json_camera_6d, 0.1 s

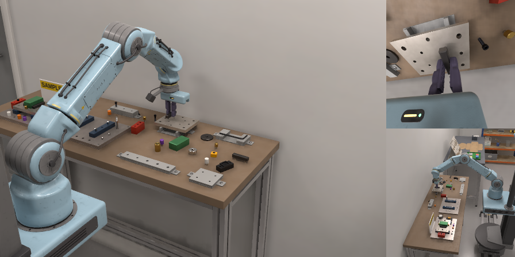R -87 -60 1695, 0 90 43, -86 -22 47, 11. Base. Camera 743, 0 -90 -43
{"arm": {"position": [-0.087, -0.060, 1.695], "rotation": [-0.518, 0.368, -0.772, -0.855, -0.220, 0.469], "gripper": 0.011}, "base": [0.000, 0.000, 0.000]}

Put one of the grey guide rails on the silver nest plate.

{"arm": {"position": [-0.086, -0.058, 1.697], "rotation": [-0.519, 0.370, -0.770, -0.855, -0.221, 0.470], "gripper": 0.000}, "base": [0.000, 0.000, 0.000]}
